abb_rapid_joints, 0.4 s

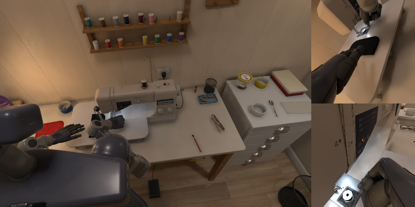R joints 27 19 -69 102 -32 -100 124, 491 -144 832, 57 11 -81, 20 -98 0, 0, tips 21 44 80, 17 49 125, 6 44 74, -10 40 66, -22 38 60. L joints 34 -11 -26 128 30 -87 -49, 363 125 843, 15 -7 -99, -70 70 -16, 29, tips 56 -104 74, 27 -144 97, 4 -153 101, -18 -145 98, -40 -123 85. Torso joints 544. Base. Camera -173 -343 1749, 64 -5 -77, -12 -99 -4
T_ROB_R: MoveAbsJ [26.8,18.8,-68.6,102.4,-32.2,-100.0,124.0], vmax, fine, tool0;
T_ROB_R: g_MoveTo 0.0;
T_ROB_R: Set_thumb [20.8,43.9,80.3];
T_ROB_R: Set_index [17.0,49.0,124.9];
T_ROB_R: Set_middle [6.4,43.7,74.3];
T_ROB_R: Set_ring [-10.2,40.0,66.2];
T_ROB_R: Set_little [-22.1,38.4,59.7];
T_ROB_L: MoveAbsJ [34.2,-11.2,-25.5,127.9,29.8,-86.5,-49.4], vmax, fine, tool0;
T_ROB_L: g_MoveTo 29.4;
T_ROB_L: Set_thumb [55.7,-104.0,74.2];
T_ROB_L: Set_index [26.7,-143.7,97.0];
T_ROB_L: Set_middle [4.4,-153.2,101.5];
T_ROB_L: Set_ring [-17.5,-145.0,97.6];
T_ROB_L: Set_little [-39.7,-122.6,85.2];
Set_torso [543.9];
Set_base [0.0,0.0,0.0];

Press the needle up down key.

T_ROB_R: MoveAbsJ [27.8,18.2,-68.6,101.9,-32.2,-99.3,123.6], vmax, fine, tool0;
T_ROB_R: Set_thumb [20.7,44.0,80.2];
T_ROB_R: Set_index [14.0,64.1,127.9];
T_ROB_R: Set_middle [6.4,43.7,74.2];
T_ROB_R: Set_ring [-10.0,39.8,66.6];
T_ROB_R: Set_little [-21.7,38.4,59.8];
T_ROB_L: MoveAbsJ [34.2,-11.1,-25.7,127.8,29.6,-86.5,-49.1], vmax, fine, tool0;
T_ROB_L: g_MoveTo 29.2;
T_ROB_L: Set_thumb [55.8,-104.2,74.3];
T_ROB_L: Set_index [26.9,-143.2,97.6];
T_ROB_L: Set_middle [4.4,-153.2,101.4];
T_ROB_L: Set_ring [-17.7,-144.6,97.9];
T_ROB_L: Set_little [-39.7,-122.5,85.3];
Set_base [-0.2,-0.1,0.0];
